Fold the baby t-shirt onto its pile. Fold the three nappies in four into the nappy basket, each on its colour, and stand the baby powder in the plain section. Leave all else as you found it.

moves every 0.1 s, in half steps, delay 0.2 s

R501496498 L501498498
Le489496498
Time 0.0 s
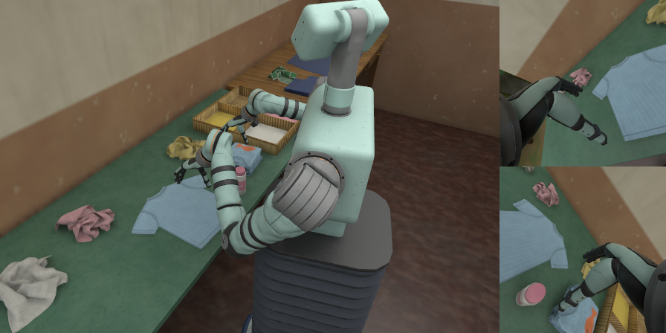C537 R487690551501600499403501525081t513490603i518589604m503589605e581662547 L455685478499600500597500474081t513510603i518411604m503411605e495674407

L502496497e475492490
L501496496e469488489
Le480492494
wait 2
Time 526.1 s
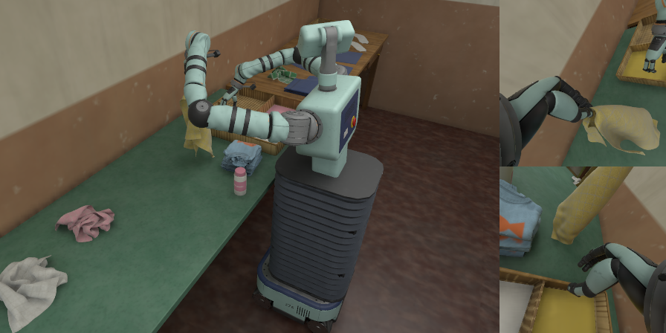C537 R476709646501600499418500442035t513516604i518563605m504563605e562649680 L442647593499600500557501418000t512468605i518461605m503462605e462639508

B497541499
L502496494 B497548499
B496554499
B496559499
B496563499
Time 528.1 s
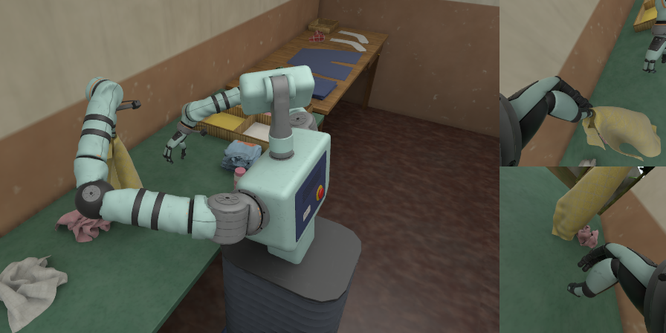C537 R429709541501600500418501443035t513516604i518563605m504563605e516649576 L393647488499600501556501417000t512468605i518461605m503462605e413639405

hold
hold
hold
hold
hold
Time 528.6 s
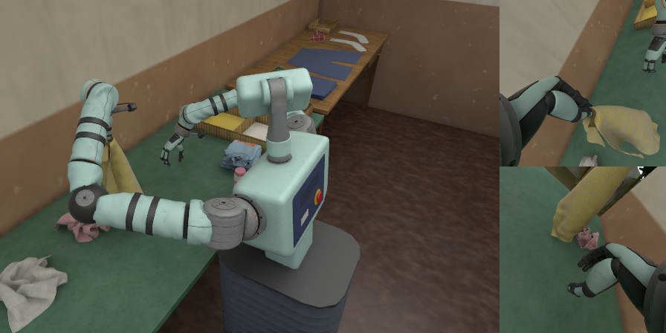C537 R427709538501600499417500444035t513516604i518563605m504563605e514649572 L392647486499600501556501417000t512468605i518461605m503462605e411639401

hold
hold
hold
hold
hold
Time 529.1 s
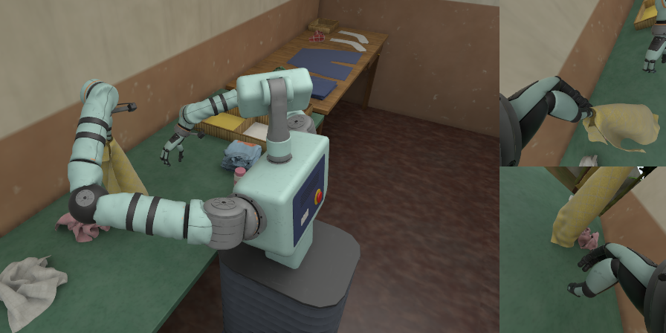C537 R427709538501600499417501444035t513516604i518563605m504563605e514649572 L392647486499600501556501417000t512468605i518461605m503462605e412639401

hold
hold
hold
hold
hold
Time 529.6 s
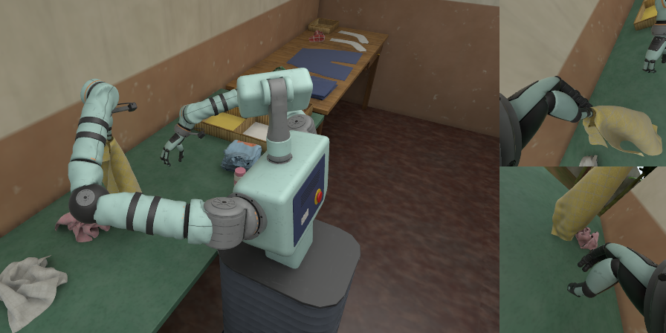C537 R427709538501600499417500444035t513516604i518563605m504563605e514649572 L392647486499600501556501417000t512468605i518461605m503462605e412639401

hold
hold
hold
hold
hold
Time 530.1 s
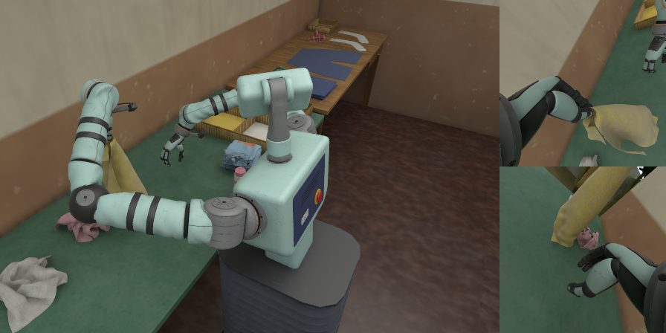C537 R427709538501600499417500444035t513516604i518563605m504563605e514649572 L392647486499600501556501417000t512468605i518461605m503462605e412639401

hold
hold
hold
hold
hold
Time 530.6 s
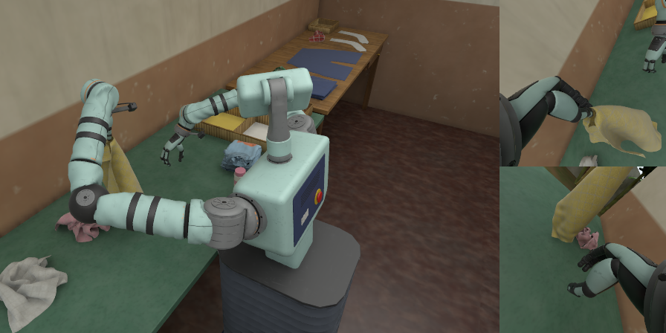C537 R427709538501600499417500444035t513516604i518563605m504563605e514649572 L392647486499600501556501417000t512468605i518461605m503462605e412639401

hold
hold
hold
hold
hold
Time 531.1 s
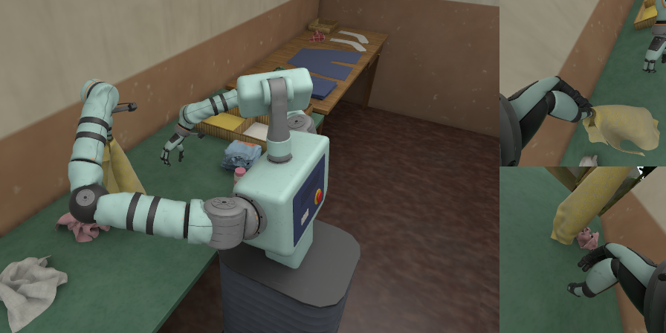C537 R427709538501600499417500444035t513516604i518563605m504563605e514649572 L392647486499600501556501417000t512468605i518461605m503462605e412639401

hold
hold
hold
hold
hold
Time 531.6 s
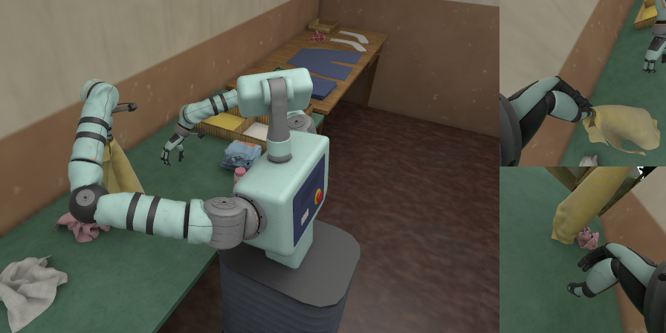C537 R427709538501600499417500444035t513516604i518563605m504563605e514649572 L392647486499600501556501417000t512468605i518461605m503462605e412639401

hold
hold
hold
hold
hold
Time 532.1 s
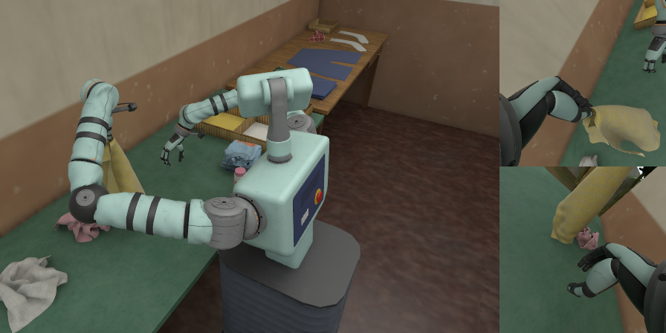C537 R427709538501600499417500444035t513516604i518563605m504563605e514649572 L392647486499600501556501417000t512468605i518461605m503462605e412639401

hold
hold
hold
hold
hold
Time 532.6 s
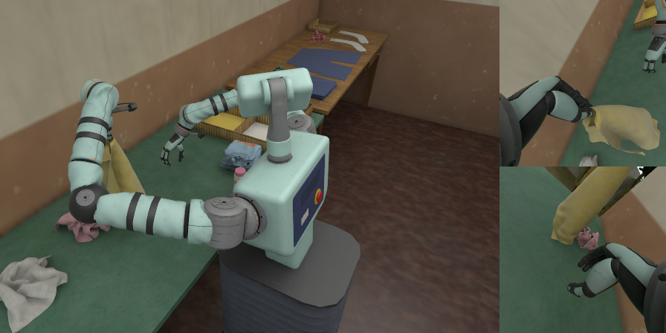C537 R427709538501600499417500444035t513516604i518563605m504563605e514649572 L392647486499600501556501417000t512468605i518461605m503462605e412639401

hold
hold
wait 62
R510496507500502500500 L512494503
R519494515 L525492510
R528494519500504500500 L540490515
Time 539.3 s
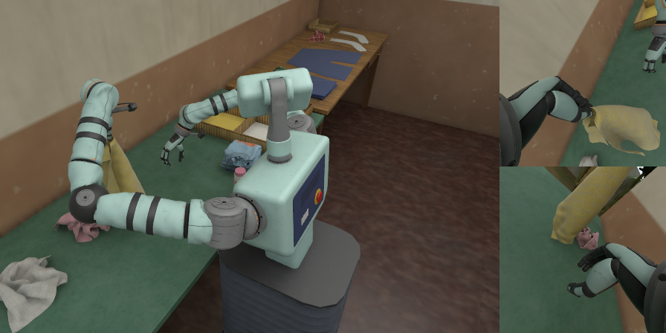C537 R427709538501600499417500444035t513516604i518563605m504563605e514649572 L392647486499600501556501417000t512469605i518461605m503462605e412639401

R535494524500506500500 L550490519
R535494526500506500500 L551488521
R535494524500506500500 L550488519
R535494524500506500500 L550490519
R533494523500506500500 L551494518
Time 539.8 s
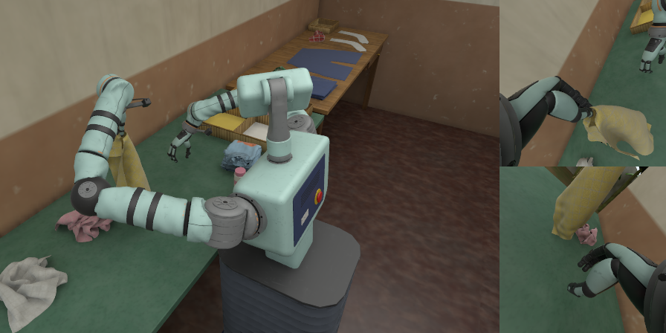C537 R434708544501600499415500447035t513516604i518563605m504563605e523648575 L402645491499600501556501417000t512469605i518461605m503462605e412635405

R532494520501506498500 L554494517
R532494517501506498500 L552496519
R532494517500506500500 L552496519
R533494515500506500500 L554498520
R534494514500506500500 L557498520499500497500
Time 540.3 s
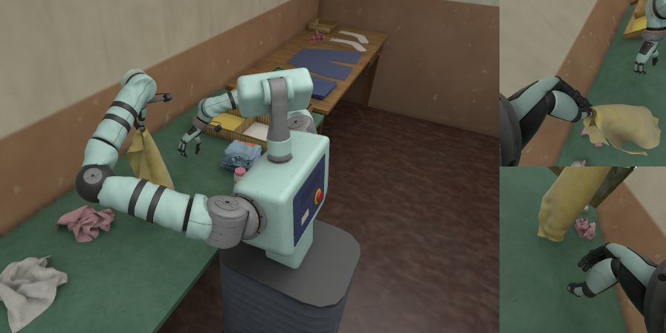C537 R443707551501600500412501452035t513516604i518563605m504563605e533646577 L416644497499600501556501417000t512469605i518461605m503462605e414631410

R533494513500506500500 L561496520e512488535
R533492513500506500500 L564498520500500500500
R534492511501508498500 L564502520
R533492508501508498500 L556500517
R531494504500506500500 L545502512
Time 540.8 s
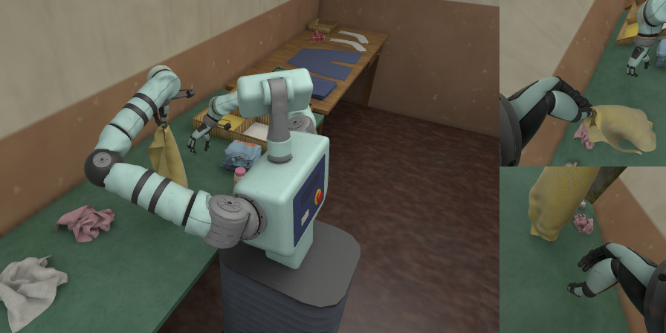C537 R452706555500600499409500458035t513516604i518563605m504563605e543643577 L432644503499600500556500417000t512468605i518461605m503462605e417626419

R528496502500506500500 L531506504
R526496498500506500500 L518510495
R525496495500508500500 L507526486
R523496491500508500500 L499544477
R518498491498506499500e507498497 L495548472e481540482
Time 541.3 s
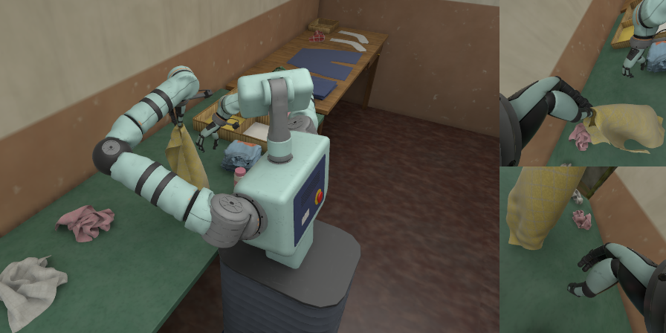C537 R460706557500600500407500464035t513516604i518563605m504563605e551641576 L443646507499600500556501417000t512469605i518461604m503462605e420623424

R512498493499504497500e504490498 L493546471
R507498493 L490542469
R507498490500502500500 L487540467
R505498489 L485536465
R506500487500502500500 L484536463
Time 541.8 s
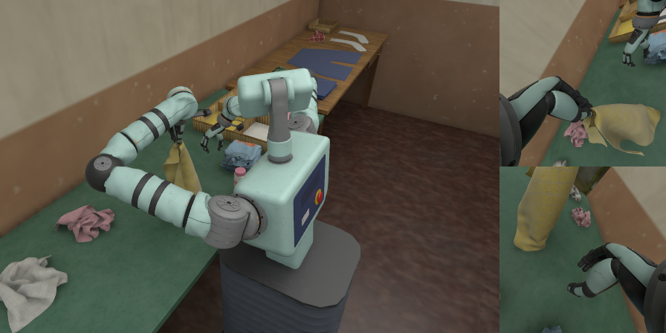C537 R465706556501600499405501469035t513516604i518563605m504563605e554638576 L441659500499600500556501417000t512469605i518461604m503462605e415632418

R505500486500504500500 L483536462
R505500486 L482536463
R505500486 L482538466
R505500486500502500500 L484538467
R503500485 L485540468
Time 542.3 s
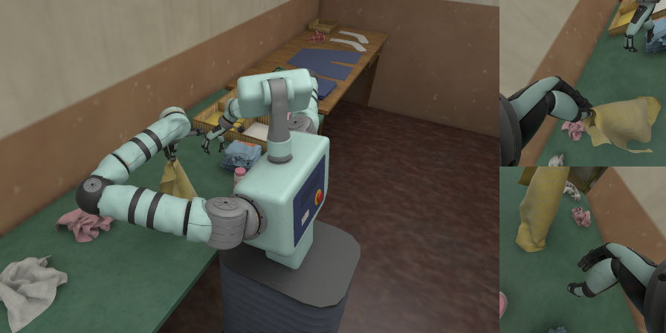C537 R466706553501600499404500471035t513516604i518563605m504563605e555638575 L437670491499600501556501417000t512469605i518461604m503462605e412640407

R502500487 L485540465
R503500488 L485540465
R505498486500502500500 L485538468e502542462
R504498483 L485538468
R504500483 L488538468
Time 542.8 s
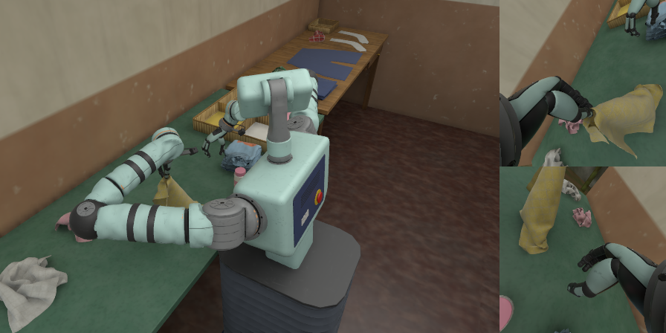C537 R467707550501600499404500472035t513516604i518563605m504563605e555638575 L432682482499600500556501417000t512469605i518461604m503462605e410649396

R503502488 L491532474
R503500492 L494520484
L498508492
hold
hold
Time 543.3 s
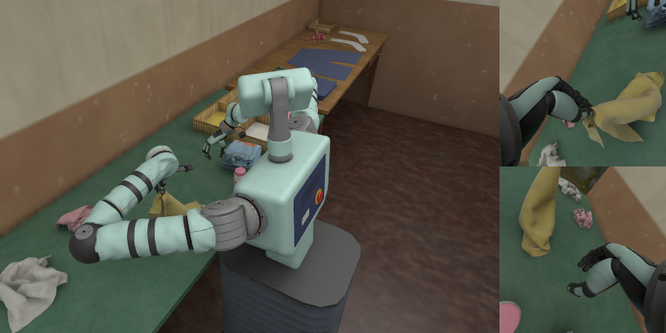C537 R467708547501600499404500473035t513516604i518563605m504563605e555638576 L429691475500600500556501417000t512469605i518461604m503462605e412657387

hold
hold
hold
hold
hold
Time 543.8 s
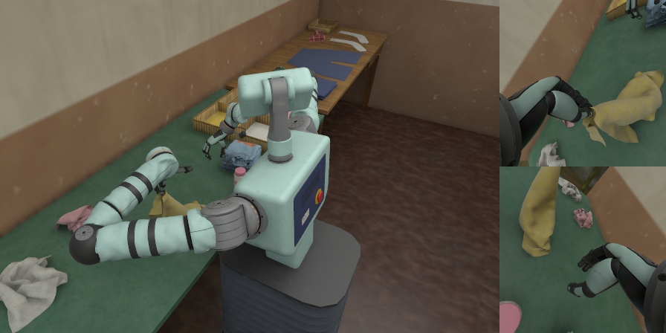C537 R467708547501600499404500473035t513516604i518563605m504563605e555638576 L429692475499600500556500417000t512469605i518461604m503462605e412658387

hold
hold
hold
hold
hold
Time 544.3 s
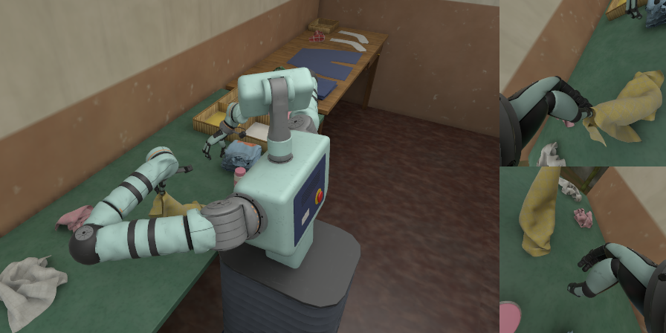C537 R467708547501600499404500473035t513516604i518563605m504563605e555638576 L429692475499600500556500417000t512469605i518461604m503462605e412657387

hold
hold
hold
hold
hold
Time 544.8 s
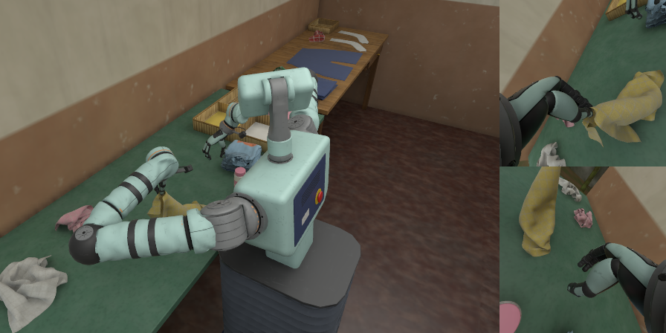C537 R467708547501600499404500473035t513516604i518563605m504563605e555638576 L429692475499600500556500417000t512469605i518461604m503462605e412657387

hold
hold
hold
hold
hold
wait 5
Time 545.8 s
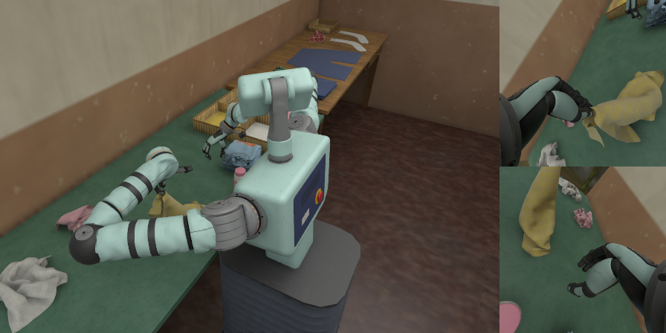C537 R467708547501600499404500473035t513516604i518563605m504563605e555638576 L429692475499600500556500417000t512469605i518461604m503462605e412657387

hold
hold
hold
hold
hold
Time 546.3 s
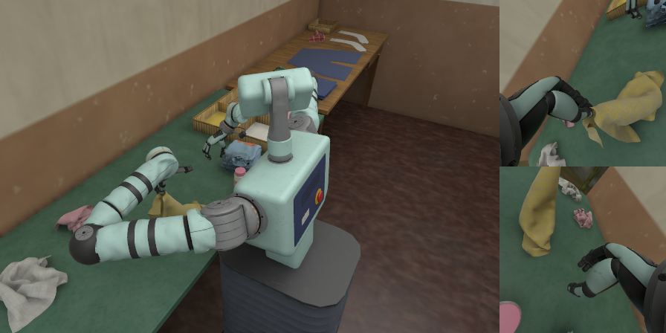C537 R467708547501600499404500473035t513516604i518563605m504563605e555638576 L429692475499600500556500417000t512469605i518461604m503462605e412657387

hold
hold
hold
hold
hold
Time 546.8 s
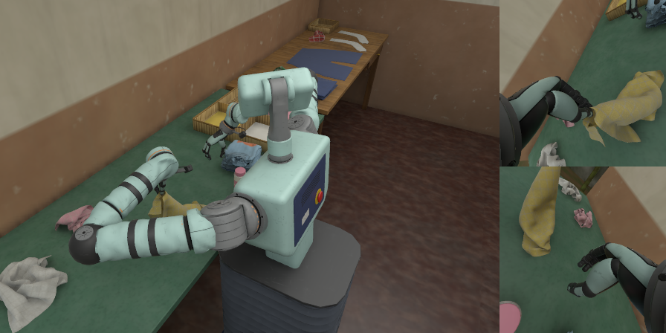C537 R467708547501600499404500473035t513516604i518563605m504563605e555638576 L429692475499600500556500417000t512469605i518461604m503462605e412657387

hold
hold
hold
hold
hold
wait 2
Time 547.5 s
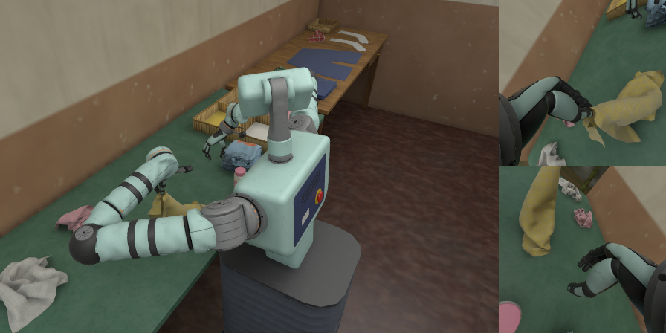C537 R467708547501600499404500473035t513516604i518563605m504563605e555638576 L429692475499600500556500417000t512469605i518461604m503462605e412657387

hold
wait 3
L497510498
L489522498
L481532499
L473538501
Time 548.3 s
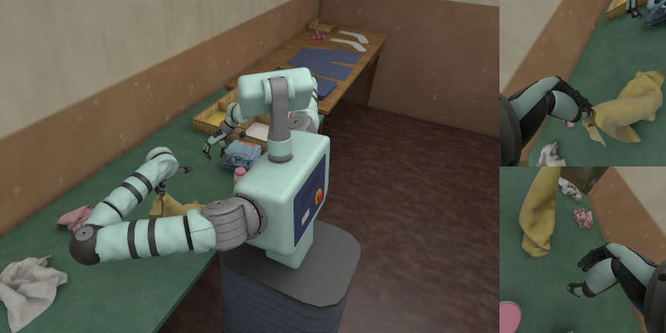C537 R467708548501600499404500473035t513516604i518563605m504563605e555638576 L428693475499600500556500417000t512469605i518461604m503462605e412658387

L469540503
L466538503
L463534504
L462534503
L462536503
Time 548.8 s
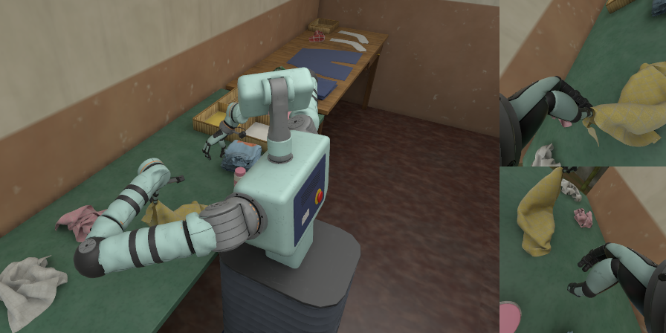C537 R467708547501600499404500473035t513516604i518563605m504563605e555638576 L421703476500600500556500417000t512468605i518461604m503462605e413667384

L463536504
L463536504
L463536504
L464538502
L466538501
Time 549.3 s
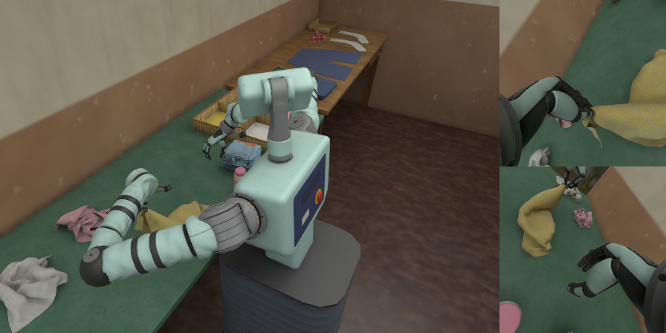C537 R467708547501600499404500473035t513516604i518563605m504563605e555638576 L410714478500600500556500417000t512468605i518461604m503462605e415673383

L467538502
L469536506
L471538504
L472540502
L474542502
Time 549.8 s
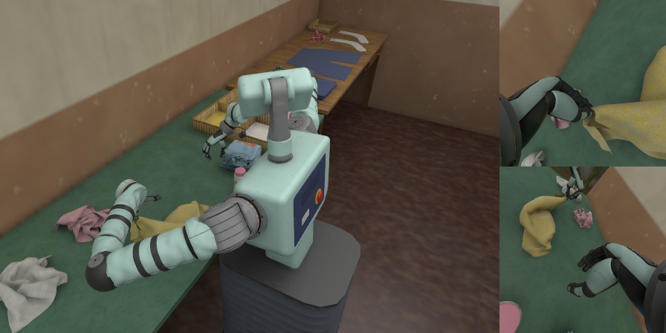C537 R467708547501600499404500473035t513516604i518563605m504563605e555638576 L400725479500600500556500417000t512468605i518461604m503462605e417679385

L477544501
L479546503
L483546503
L486536503
L492524502
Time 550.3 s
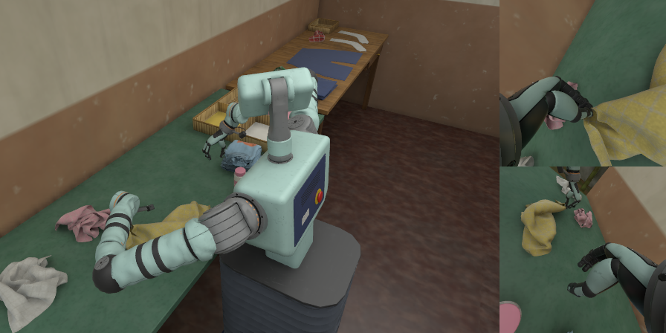C537 R467708547501600499404500473035t513516604i518563605m504563605e555638576 L393738480500600500556500417000t512468605i518461604m503462605e419685388

L497510501
hold
hold
hold
L501498498
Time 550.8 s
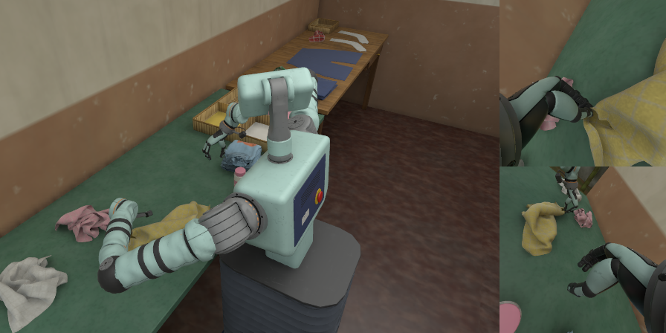C537 R467708547501600499404500473035t513516604i518563605m504563605e555638576 L390745481500600500556500417000t512468605i518461604m503462605e420688390

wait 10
R497500486502502501500t500501500i500499500 L499492497t505470485i497518490m501509494
R495502475 L497486498t503483492i499506496m500499498
R493506468 L498474496502502501500t501504499i500486502m500485500
R492510466 L501462496502504501500t501516500i500478501m500478500
R494512469 L502452494500504500500t501519500i500479500m500478500
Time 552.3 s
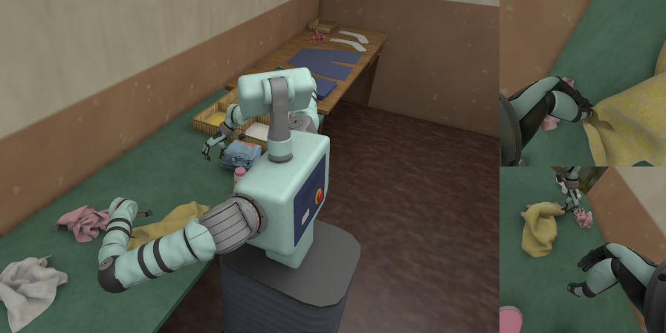C537 R467709545500600500403500474034t513516604i518563605m504563605e553639576 L390744481500600500556500417000t512468605i518460605m503461605e420687389

R494514474 L503448495500504500500i500484499m500486500
R494514477 L506452492500504500500t500507500i500493500
R495514479 L511460488500506500500t500501500i500498500
R495512479 L520466485500508500500
R496508478 L530468481501508498500
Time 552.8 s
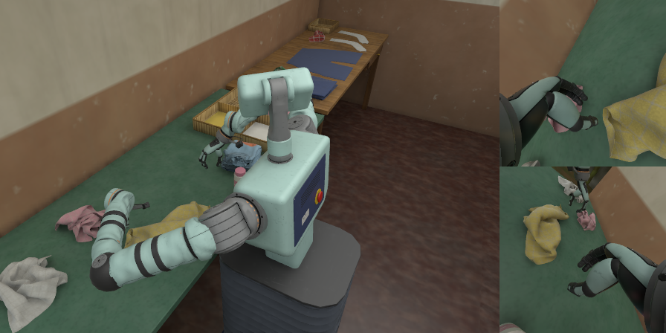C537 R464713538500600500403500474034t513516604i518562605m504563605e547643577 L390732480499600501553501415036t513485604i518437605m503437605e417681386

R496508481 L537470477499506497500
R495508482 L542474473498506499500
R497506483 L547478474500508500500
R497506483 L549482475500508500500
R495510482 L548488479498506499500
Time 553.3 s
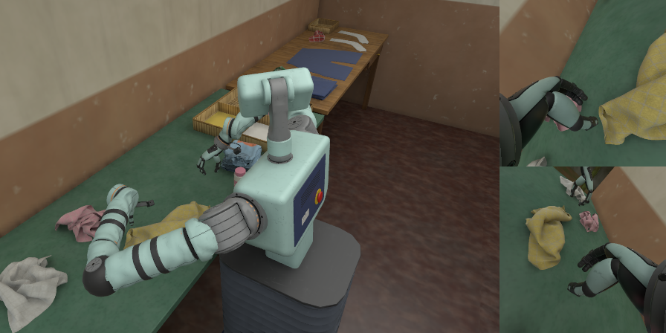C537 R463716533500600500403500474034t513516604i518562605m504563605e543647578 L399724475499600501547501412035t513485604i518437605m503436605e417676379

R495512482 L546492483498506499500
R495512479 L546496486501508498500
R495510479 L546498486501508498500
R494512477 L545502487498506499500
R494514477 L547504488498506499500
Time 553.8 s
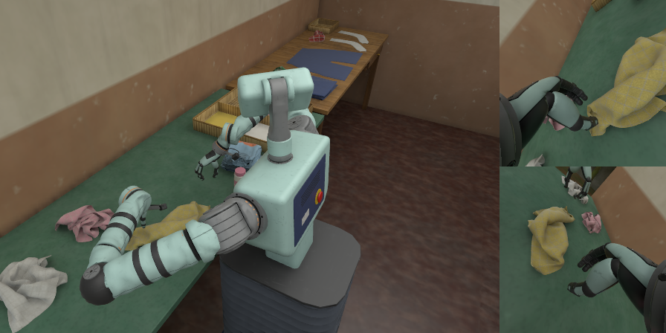C537 R461720528500600500403500474034t513516604i518562605m504563605e538651578 L411722470499600501541501409035t513484604i518437605m503436605e419675373

R496514478 L547508491500506500500
R496512478 L544510492500506500500
R498510482 L536508493500506500500
R499506487 L528506495
R500502493
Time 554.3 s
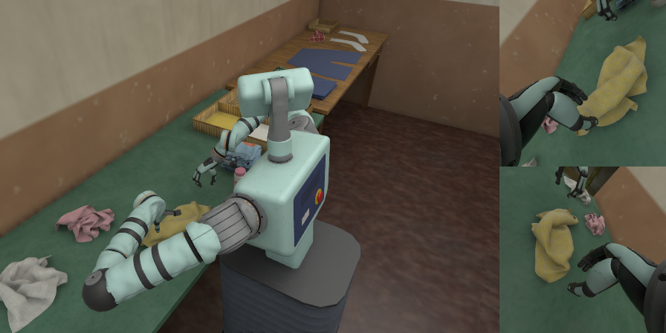C537 R459724522500600500404500474034t513516604i518562605m504563605e533657577 L424724467499600501536501407035t513484604i518437605m503436605e420678371

hold
hold
R503504495t500499500i500501500 L509506501t500497500i500502500m500502500
R506514492 L517516504t500496500m500501500
R508524488 L521526505500502500500t501487498i500508499m500504499
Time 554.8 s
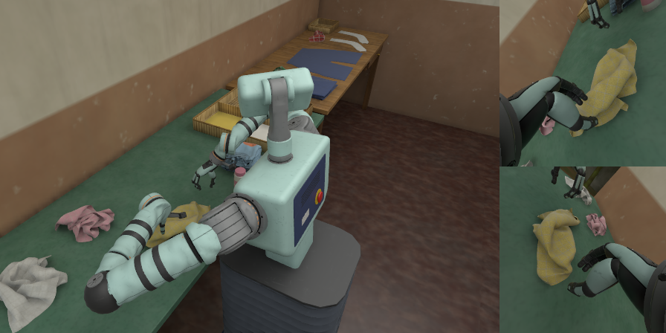C537 R459725521500600500403500474034t513516604i518562605m504563605e532658577 L427725467499600501534501406035t513484604i518437605m503436605e421679371

R509532487 L524534507t500499500i500501500m501500500
R508536488 L522536507t501492498i500506499m500503499
R506536487 L520536506t499505501i500498501m500500501
R505538489501498498500 L517536507501500498500
R506540492 L513538506m500500501
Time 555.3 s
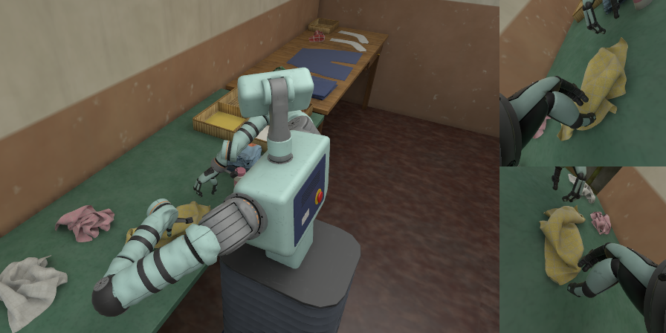C537 R460733518500600500403500474035t513516604i518563605m504563605e531665576 L432733468499600501534501406025t513478604i518441605m504439605e423686373

R505540493500500500500 L511540505i500498500
R505540493 L511540502
R505530496e496520495 L509532501t500501500
R504518498 L503522499
R501508498 L500510500
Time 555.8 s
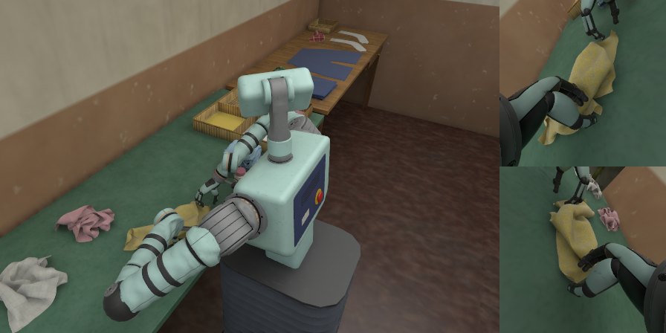C537 R461745516501600500404501473035t513516604i518563605m504563605e530674573 L435744470500600501534501406029t512481605i518440605m503439605e427694375

R501500498
hold
hold
hold
hold
R501500498 L501500498
